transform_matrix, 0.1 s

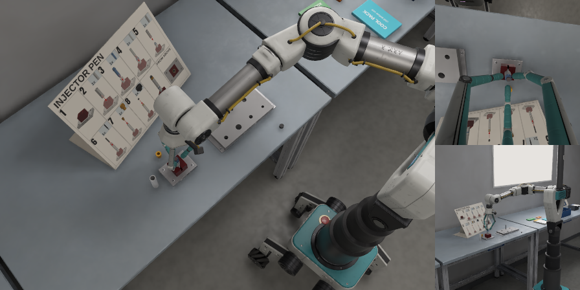R 547 276 93, 4 7 -100, 50 86 8, 26, tips 0 -18 199, 16 10 199, -18 11 199. Base. Camera 160 532 1208, 27 -30 -92, -75 -67 0
matrix: -0.865 0.500 0.038 0.547 0.501 0.863 0.069 0.276 0.001 0.079 -0.997 0.093; gripper: 0.026; thumb: 0.000 -0.018 0.199; index: 0.016 0.010 0.199; middle: -0.018 0.011 0.199
base: 0.000 0.000 0.000

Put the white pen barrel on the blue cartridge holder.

matrix: -0.865 0.500 0.030 0.551 0.501 0.864 0.051 0.271 0.000 0.059 -0.998 0.110; gripper: 0.030; thumb: 0.000 -0.021 0.200; index: 0.018 0.011 0.199; middle: -0.019 0.012 0.199
